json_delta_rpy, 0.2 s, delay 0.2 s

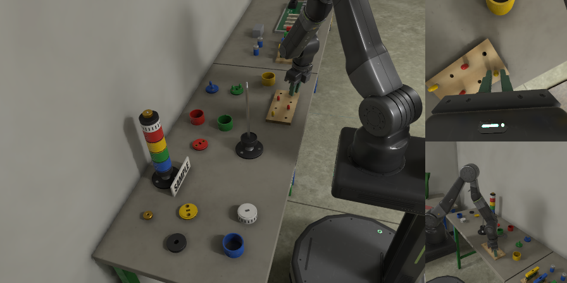R 370 -346 35, 15 -8 -98, -46 -89 0, 19. Base. Camera 200 856 911, 31 -66 -69, -94 -33 -10

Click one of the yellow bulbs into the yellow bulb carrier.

{"arm": {"grip": 0.00}}
